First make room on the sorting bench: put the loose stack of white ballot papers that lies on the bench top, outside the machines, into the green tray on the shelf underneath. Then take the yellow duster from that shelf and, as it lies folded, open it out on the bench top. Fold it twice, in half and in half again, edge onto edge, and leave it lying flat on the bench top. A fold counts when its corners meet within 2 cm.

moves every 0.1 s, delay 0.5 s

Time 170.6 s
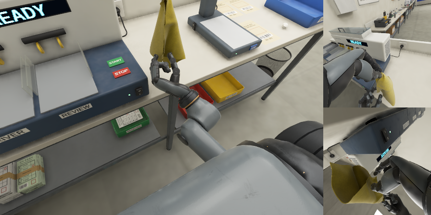C556 R501581349491450586400500490012t517527624i525567625m506544575r487540567e579611236 L500538359511590541597500475000t515461624i524448625m506451624r486457556e448504276 E472556

Rt500505500i500494500
Rt500505500i500494500
Rt500505500i500493499
Rt500506500i500493498
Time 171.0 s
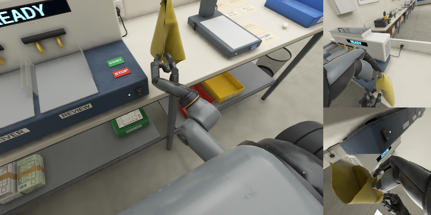C556 R501581349492450586400500490002t517533624i525559625m506544575r487540567e579611236 L500538359511590541597500475000t515461624i524448625m506451624r486457556e448504276 E472556

Rt500507499
Rt501506498i500494498r500500499
Rt502515495i499487495m500500498r500500498
Rt503522492i498480491m500500497r500500497
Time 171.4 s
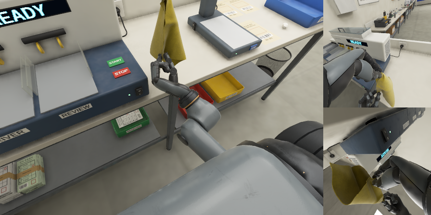C556 R501581349492450586400500490000t517538624i524553626m506544575r487540567e579611236 L500538359511590541597500475000t515461624i524448625m506451624r486457556e448504276 E472556

Rt504525490i498477489m500500497r500500497
Ri498478489m500500497r500500497
Rt506522491m500500497r500500497
Rm500500497r500500497
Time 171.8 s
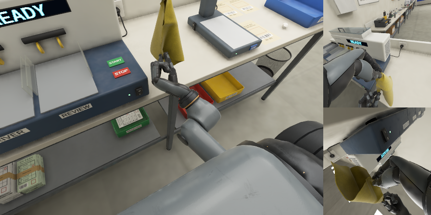C556 R501581349492450586400500490000t516538625i524551625m506544575r487540567e579611236 L500538359511590541597500475000t515461624i524448625m506451624r486457556e448504276 E472556

Rm500500497r500500497
Rm500500497r500500497
Rm500500497
Rm500500497r500501498
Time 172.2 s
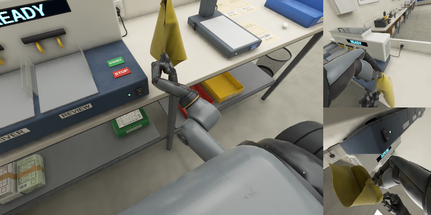C556 R501581349492450586400500490000t512541623i523546624m506544571r487540563e579611236 L500538359511590541597500475000t515461624i524448625m506451624r486457556e448504276 E472556

Rm500500497
Rm500501498
Rr500501499
hold
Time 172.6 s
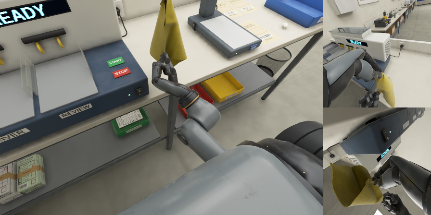C556 R501581349492450586400500490000t512541623i523546624m506544567r487540559e579611236 L500538359511590541597500475000t515461624i524448625m506451624r486457556e448504276 E472556

Rr500501499
hold
hold
hold
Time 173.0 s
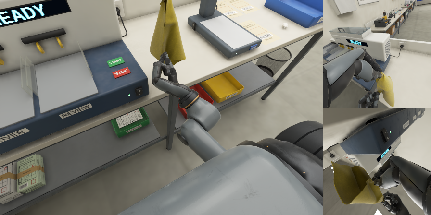C556 R501581349491450586400500490000t512541623i523546624m506545564r487541558e579611236 L500538359511590541597500475000t515461624i524448625m506451624r486457556e448504276 E472556

hold
hold
hold
hold
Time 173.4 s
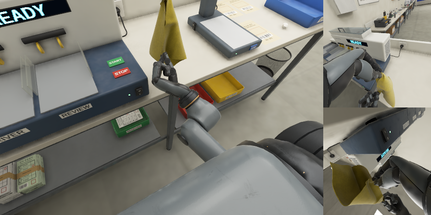C556 R501581349491450586400500490000t512541623i523546624m506545564r486542557e579611236 L500538359511590541597500475000t515461624i524448625m506451624r486457556e448504276 E472556

hold
hold
hold
hold
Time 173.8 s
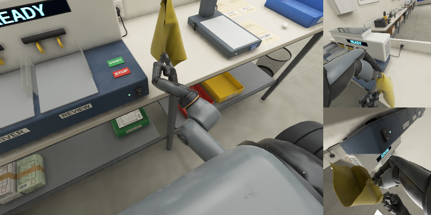C556 R501581349492450586400500490000t512541623i523546624m506545564r486542557e579611236 L500538359511590541597500475000t515461624i524448625m506451624r486457556e448504276 E472556

hold
hold
hold
hold
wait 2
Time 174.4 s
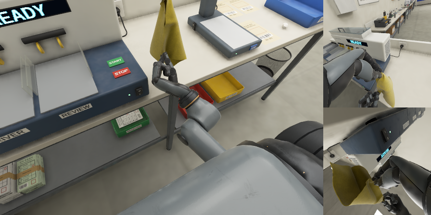C556 R501581349492450586400500490000t512541623i523546624m506545564r486542557e579611236 L500538359511590541597500475000t515461624i524448625m506451624r486457556e448504276 E472556

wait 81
R515502505498500500500 L500504500498503501500
R531503511496500499500 L500509500497507501500
R537503514495500499500 L500511501497509501500
R535501516494501500500 L500511501497509501500
R531497518490502500500 L500512502496511502500
R528494521486503499500 L502513503495514503500
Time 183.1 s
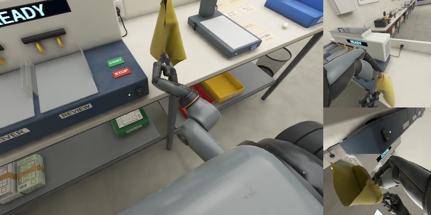C556 R501581349492450586400500490000t512541623i523546624m506545564r486542557e579611236 L500538359511590541597500475000t515461624i524448625m506451624r486457556e448504276 E472556

R527491524484504499500 L502513504495516503500
R526489527484504499500 L503514505495517503500
R524488528484504499500 L503514505495517503500
R523488527483504499500 L504514504495516504500e496504502
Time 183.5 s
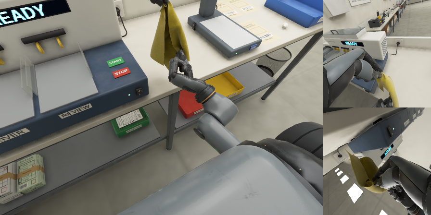C556 R515582355491457590400500490000t512541623i523546624m506545564r486542557e589605237 L500542359514592536593500464000t515461624i524448625m506451624r486457556e445506277 E472556

R521488524483505499500e517485526 L504512504495515504500e498503501
R518488519483505500500e515485525 L504510503496515504500
R512488513483504500500e515482524 L503508502498514505500
R507487509483503500500e514479524 L502506502499512506500
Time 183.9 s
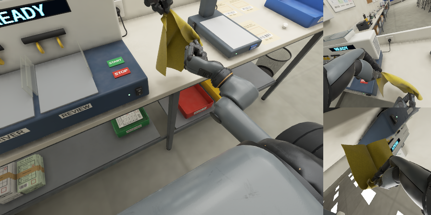C556 R528579366495477597400499495000t512541623i523546623m506545564r486542557e597600243 L501548360516595525582501443000t515461624i524448625m506451624r486457556e441509278 E472556

R505487506483504501500e513477524 L503505501499512506500
R505488506482504501500e513475525 L503504501499512506500
R505488506482504501500e511473525 L502504501500512506500
R505488506483503501500 L502504501500512506500
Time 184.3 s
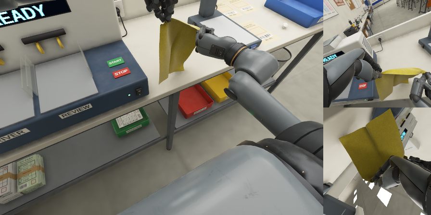C556 R537575376501502600400499501000t511541623i523546623m506545564r486542557e605593255 L502554362515598514567501426000t515461624i524448625m506451624r486457556e440511279 E472556

R505488506483503501500 L503504500499512506500
R504488505483503501500 L503503499499511506500
R504490504483503501500 L502503499500509505500
R504491503483503502500 L502503499501508503500
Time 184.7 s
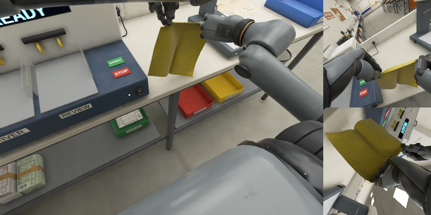C556 R540570380506528596400499506000t511542623i523545623m506545564r486542557e611583265 L503556362508599510551505414000t516461624i524448625m506451624r486457556e440512279 E472556

R503492501482503502500 L502502498501506501500
R502493499482502502500 L501501497501504500500
R502493499483502503500 L501500496501504500500
R503493499483502503500 L502500496501504500500
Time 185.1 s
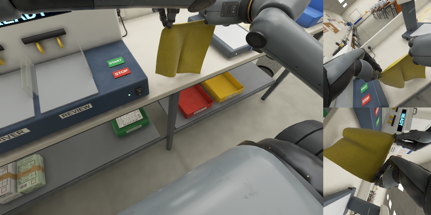C556 R542566382509552585401499511000t510542623i523545623m506545564r486542557e615571275 L504558362500600509535508407000t516461624i524448625m506451624r486457556e439512280 E472556

R503494499483502503500 L502499496501504500500
R502495499483502503500 L502499496501504501500
R502495499482502502500 L502500496501504501500
R502494499482502502500 L502500496501504500500
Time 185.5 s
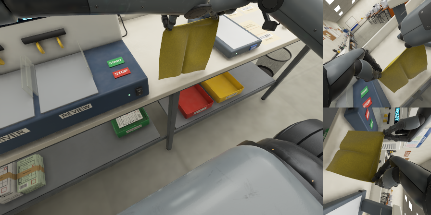C556 R544563381510572568401500515000t510543623i523544623m506545564r486542557e614562284 L505559362498599510526510404000t516461624i524448625m506451624r486457556e437513279 E472556

R502495499483502503500 L501500496501504500500
R502495499484502503500 L501500496501504500500
R502497499490501502500 L501500497
hold
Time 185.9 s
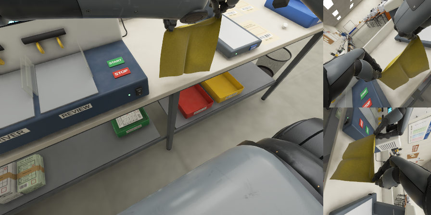C556 R545561380508588547402499518000t510543622i523544623m506545564r486542557e613554290 L506559360498599512520512403000t516461624i524448625m506451624r486457556e435512279 E472556

hold
hold
hold
hold
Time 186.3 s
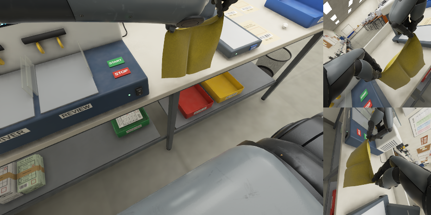C556 R545559379505597523402500521000t510544622i523544622m506545564r486542557e610544295 L507559359498599514514514402000t516461624i524448625m506451624r486457556e433512279 E472556

hold
hold
hold
hold
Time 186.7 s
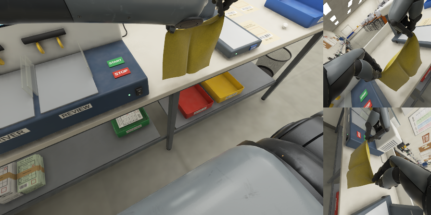C556 R546559379504598520402500521000t510544622i523544622m506545564r486542557e610543295 L507559359498599514513514402000t516461624i524448625m506451624r486457556e433512279 E472556

hold
hold
hold
hold
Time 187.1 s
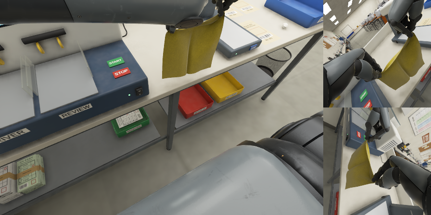C556 R546559379504598521402500521000t510544622i523544622m506545564r486542557e610543295 L507559359498599514513514402000t516461624i524448625m506451624r486457556e433512279 E472556

hold
hold
hold
hold
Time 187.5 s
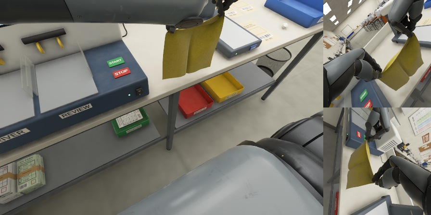C556 R546559379504598521402500521000t510544622i523544622m506545564r486542557e610543295 L507559359498599514513514402000t516461624i524448625m506451624r486457556e433512278 E472556

hold
hold
hold
hold
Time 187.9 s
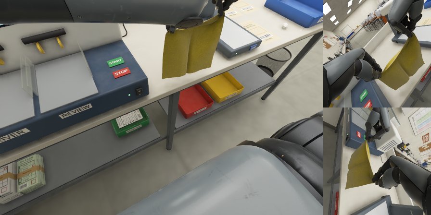C556 R546559379504598521402500521000t510544622i523544622m506545564r486542557e610543295 L507559359498599514513514402000t516461624i524448625m506451624r486457556e433512279 E472556

hold
hold
hold
hold
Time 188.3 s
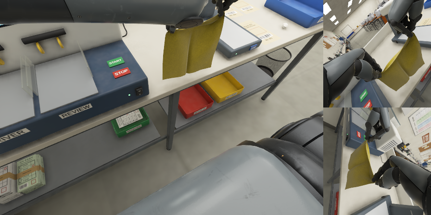C556 R546559379504598521402500521000t510544622i523544622m506545564r486542557e610543295 L507559359498599514513514402000t516461624i524448625m506451624r486457556e433512279 E472556

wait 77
R505506486498500500500e505513492 L505507485500503500500e496496497
R511513473496500500500e510528485 L510514471500505500500
R514517469496500501500t509519493e509532482 L511517467501505500500
R512519472496500501500 L509519471501505500500
R508526480 L506526479
R505531489498500500500 L504531488500502500500
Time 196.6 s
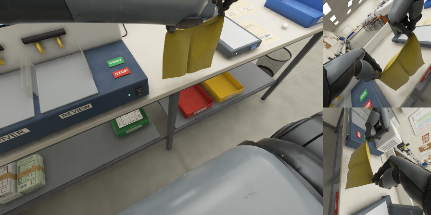C556 R546559378504598520402500521000t510544622i523544622m506545564r486542557e610543295 L507559358498599514513514402000t516461624i524448625m506451624r486457556e433512278 E472556

R502536496 L502535495501501500500
R500537501 L500537500502500500500
R497534507501502499500e501504495 L496535506e502516506
R493530513502504499500e501498500 L492531513e501514505
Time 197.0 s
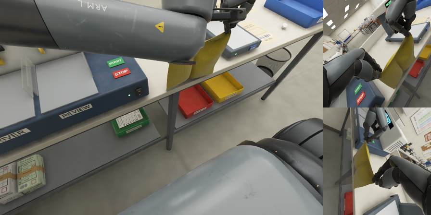C556 R551568366503599515402499521000t510544622i523544622m506545564r486542557e613556288 L511568345499599515505515401000t516461624i524448625m506451624r486457556e429512278 E472556

R488526519503505499500e499494507 L488526521e499514504
R485523525505506499500 L485523526
R484521528505507499500 L484521528
R484520529505507499500 L484520529
